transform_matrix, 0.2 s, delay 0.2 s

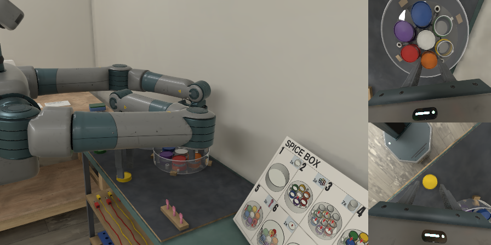R 417 -27 47, 0 0 -100, 74 67 0, 68. L 693 -72 55, 1 0 -100, 93 37 1, 53. Base. Camera 5 -1057 646, 50 79 -35, 85 -53 2
right matrix: -0.668 0.744 0.004 0.417 0.744 0.668 0.001 -0.027 -0.001 0.003 -1.000 0.047; gripper: 0.068
left matrix: -0.369 0.930 0.006 0.693 0.930 0.369 0.001 -0.072 -0.001 0.006 -1.000 0.055; gripper: 0.053
base: 0.000 0.000 0.000

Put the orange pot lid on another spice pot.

right matrix: -0.668 0.744 0.003 0.419 0.744 0.668 0.000 -0.028 -0.002 0.002 -1.000 0.025
left matrix: -0.368 0.930 0.002 0.692 0.930 0.368 0.004 -0.072 0.003 0.004 -1.000 0.055; gripper: 0.042
